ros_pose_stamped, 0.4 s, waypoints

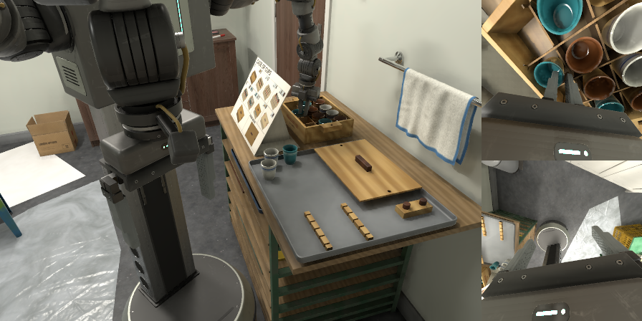R 544 -275 431, 0 0 -100, 0 -100 0, 110. L 47 716 72, -10 -2 -99, 97 23 -10, 15. Base. Camera 863 -449 718, -62 58 -53, 71 70 -7
right_pose: {position: {x: 0.5437, y: -0.2752, z: 0.4306}, orientation: {x: 1.000, y: 0.000, z: 0.000, w: 0.000}}
right_gripper: {position: 0.1100}
left_pose: {position: {x: 0.0473, y: 0.7160, z: 0.0719}, orientation: {x: -0.618, y: -0.785, z: 0.040, w: 0.032}}
left_gripper: {position: 0.0148}
base: {forward: 0.0000, left: 0.0000, turn_left: 0.000}

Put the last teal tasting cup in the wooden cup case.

right_pose: {position: {x: 0.5438, y: -0.2755, z: 0.4304}, orientation: {x: 1.000, y: 0.000, z: 0.000, w: 0.000}}
left_pose: {position: {x: 0.0477, y: 0.7144, z: 0.0867}, orientation: {x: -0.618, y: -0.784, z: 0.039, w: 0.032}}
base: {forward: 0.0000, left: 0.0001, turn_left: 0.000}
